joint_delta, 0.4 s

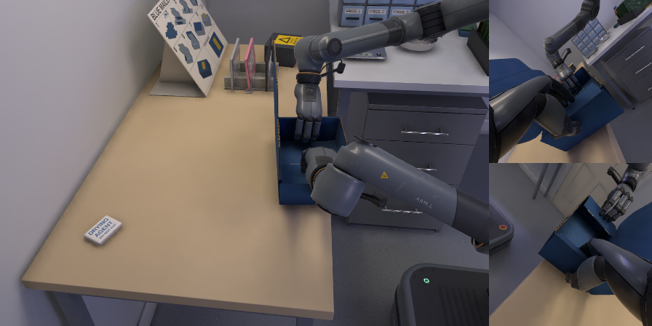R joints 44 37 -44 82 82 -71 -64, 593 -108 20, 11 -7 -99, -13 99 -8, 4, tips 16 45 121, 25 65 123, 6 65 123, -14 65 120. L joints 18 33 -10 96 91 -73 -67, 559 141 73, 16 -42 -90, -11 89 -44, 42, tips 17 -18 124, 26 -77 125, 6 -77 124, -15 -71 121. Torso joints 677. Base. Camera 586 866 699, 15 -76 -63, -99 -17 -3

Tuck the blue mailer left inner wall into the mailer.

R502488488477494504494496t505523488i499489497m500496499r500497499 L549526413512384489592491t500495499i500504500m500502500r500500500 T499 B500500500
